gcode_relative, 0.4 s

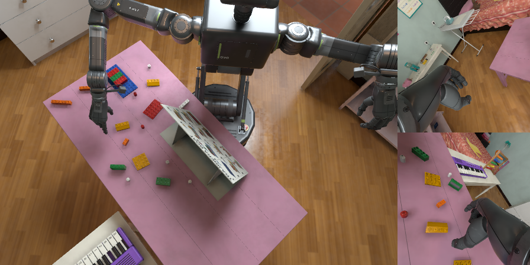R 352 -538 88, 0 1 -100, 100 -5 0, 56, tips 15 -2 124, 15 95 125, 6 44 74, -10 40 66, -22 39 59. L 389 428 409, 0 0 -100, -97 -25 0, 26, tips 15 -26 124, 21 -67 126, 4 -67 125, -12 -68 122, -28 -70 109. Base. Camera 811 -118 1223, -37 -1 -93, -8 100 3

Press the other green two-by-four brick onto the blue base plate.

T1 G91 G1 X76.0 Y51.4 Z0.1 A0.3 B-0.2 C22.9 S56.4
T2 G91 G1 X0.4 Y0.0 Z-0.1
